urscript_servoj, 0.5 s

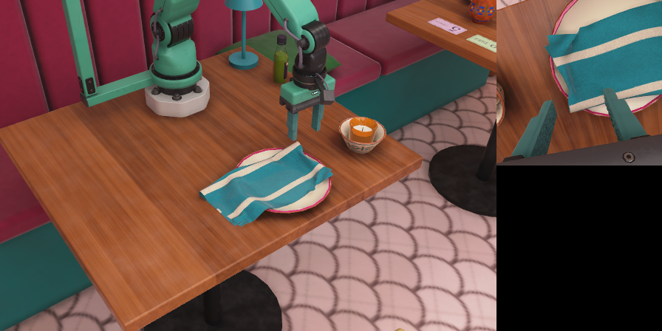R joints -10 21 108 51 13, 427 74 869, 0 0 -100, -5 -100 0, 55. Camera 1139 -616 1578, -62 46 -64, 60 80 1
servoj([-0.1726, 0.3661, 1.8767, 0.8973, 0.2252])
rq_move(128)

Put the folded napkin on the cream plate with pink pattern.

servoj([-0.0838, 0.2337, 1.8179, 1.0945, 0.1363])
rq_move(39)
